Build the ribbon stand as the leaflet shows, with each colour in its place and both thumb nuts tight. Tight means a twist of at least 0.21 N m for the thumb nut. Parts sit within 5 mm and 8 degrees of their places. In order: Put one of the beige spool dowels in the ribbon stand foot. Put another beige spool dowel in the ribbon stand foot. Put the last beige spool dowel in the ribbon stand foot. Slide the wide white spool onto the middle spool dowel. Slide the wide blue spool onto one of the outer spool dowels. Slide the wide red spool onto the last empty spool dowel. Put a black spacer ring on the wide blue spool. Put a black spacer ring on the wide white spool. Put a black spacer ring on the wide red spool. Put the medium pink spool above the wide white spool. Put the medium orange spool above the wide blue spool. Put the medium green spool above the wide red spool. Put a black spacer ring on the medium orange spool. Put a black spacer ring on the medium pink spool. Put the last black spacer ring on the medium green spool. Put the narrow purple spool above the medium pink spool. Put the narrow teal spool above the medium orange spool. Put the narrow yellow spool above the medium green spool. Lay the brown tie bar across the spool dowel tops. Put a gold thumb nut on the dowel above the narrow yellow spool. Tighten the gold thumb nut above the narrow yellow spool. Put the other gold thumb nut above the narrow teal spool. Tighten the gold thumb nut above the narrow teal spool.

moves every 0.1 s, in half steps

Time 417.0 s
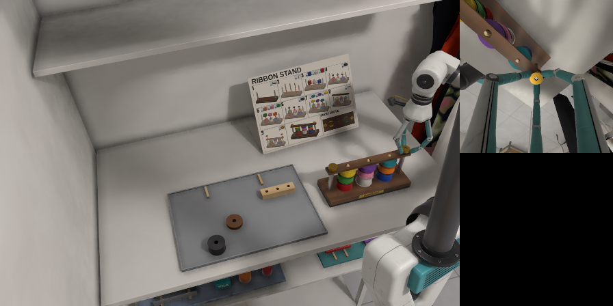C544 R637748497502600497590499543024t500482699i517509699m485509699e704698454

R498496498500640500500
R498496498502640498500t500510497
R498496498502640498500i488494496m512490495
R498496498502640498500
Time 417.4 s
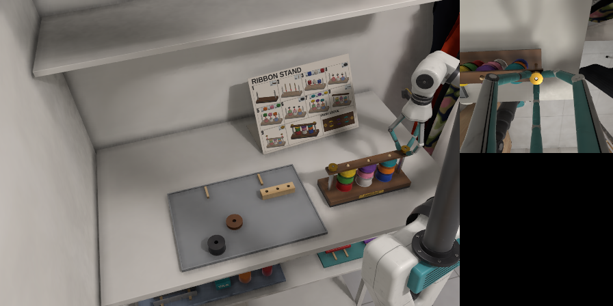C544 R634748494500600496597499475024t500482699i516510699m484509699e704698455

R498496498502642500500i488493496m513489495
R498496498502642500500t500511497
R498496498502642500500m514489494
R498496498500640500500i487492495e507492497
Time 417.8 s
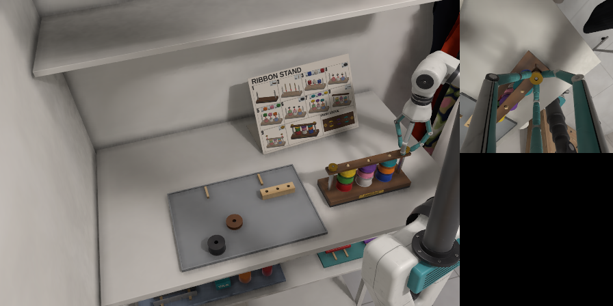C544 R629748493497600498540499409024t500482699i516510699m485509699e704698455

R498496498500640500500m514488494
R498496498500640500500t500512496i486492495m514488494
R500496498502640500500
R498496498502640500500i486491495
